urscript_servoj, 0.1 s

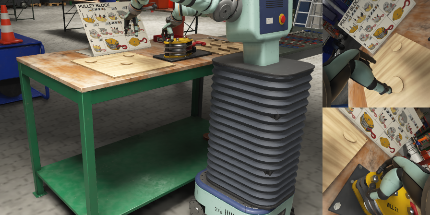R joints 90 -2 -68 81 87 -132 148, 436 171 941, 0 0 -100, 99 -16 0, 17, tips 14 19 90, 14 60 92, 6 37 62. L joints 26 108 -22 121 94 -56 58, 453 392 1003, -1 0 -100, -100 0 1, 48, tips 13 2 105, 12 -81 106, 5 -37 62. Torso joints 231. Base. Camera -872 1376 1248, 70 -62 -35, -66 -75 1
servoj([1.5678, -0.0269, -1.1853, 1.4135, 1.5176, -2.3041, 2.5891]) # right
rq_move(202) # right
set_thumb([0.014, 0.019, 0.090]) # right
set_index([0.014, 0.060, 0.092]) # right
set_middle([0.006, 0.037, 0.062]) # right
servoj([0.4599, 1.8857, -0.3793, 2.1204, 1.6336, -0.9781, 1.0153]) # left
rq_move(102) # left
set_thumb([0.013, 0.002, 0.105]) # left
set_index([0.012, -0.081, 0.106]) # left
set_middle([0.005, -0.037, 0.062]) # left
set_torso([0.231])
set_base([0.000, 0.000, 0.0000])

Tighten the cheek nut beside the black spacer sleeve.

servoj([1.5937, -0.0178, -1.2148, 1.4054, 1.5163, -2.2457, 2.5610]) # right
rq_move(200) # right
set_thumb([0.014, 0.018, 0.091]) # right
set_index([0.014, 0.060, 0.091]) # right
set_middle([0.006, 0.037, 0.061]) # right
servoj([0.4598, 1.8812, -0.3802, 2.1198, 1.6306, -0.9807, 1.0165]) # left
rq_move(103) # left
set_base([0.000, 0.000, -0.0003])
